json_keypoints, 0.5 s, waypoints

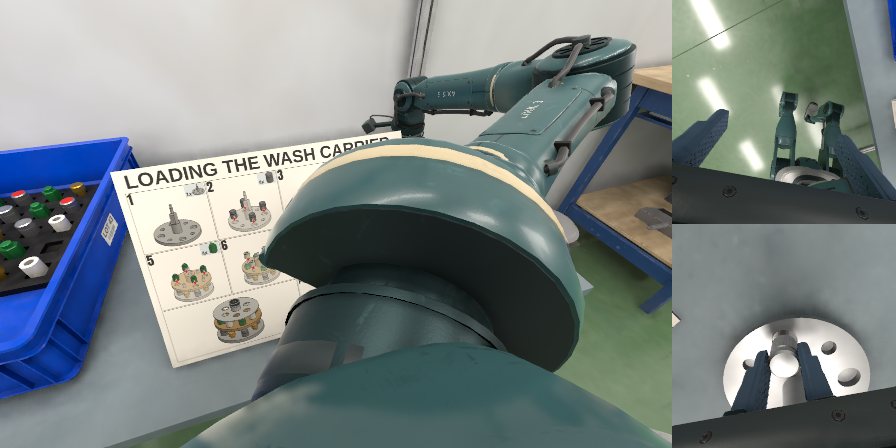R 97 -710 63, 0 -2 -100, 22 -98 1, 28. L 353 221 407, 0 0 -100, 0 -100 0, 110. Base. Head -72 42. Camera 55 -80 474, 23 -71 -67, -95 -31 0
{"right": {"points": [97.5, -708.1, 183.1, 92.0, -686.3, 62.7, 102.5, -733.6, 63.5]}, "left": {"points": [353.1, 220.7, 527.1, 353.0, 155.6, 407.2, 352.9, 285.6, 407.1]}, "base": [0.0, 0.0, 0.000], "head": [-1.257, 0.733]}

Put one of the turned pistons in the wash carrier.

{"right": {"points": [97.6, -711.5, 170.7, 95.5, -701.2, 50.8, 99.9, -720.8, 50.7]}, "left": {"points": [353.3, 220.7, 526.6, 353.1, 155.6, 406.6, 353.1, 285.6, 406.5]}, "base": [0.4, 0.1, 0.000], "head": [-1.255, 0.733]}
